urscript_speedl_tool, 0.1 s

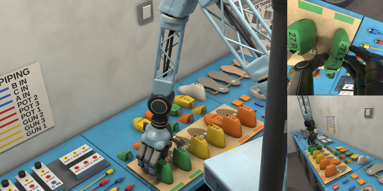R -43 1003 1142, -13 99 2, -61 -7 -79, 44, tips 0 -34 177, 30 50 178, 0 33 181, -30 33 181. Camera 1067, -5 53 85, 100 9 0

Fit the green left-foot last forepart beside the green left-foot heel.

speedl(in_tool([0.009, 0.000, 0.039, 0.00, 0.00, 0.00]), a=5)
rq_move(206)
set_thumb([0.000, 0.000, 0.000])
set_index([0.000, 0.000, 0.000])
set_middle([0.000, 0.000, 0.000])
set_ring([0.000, 0.000, 0.000])
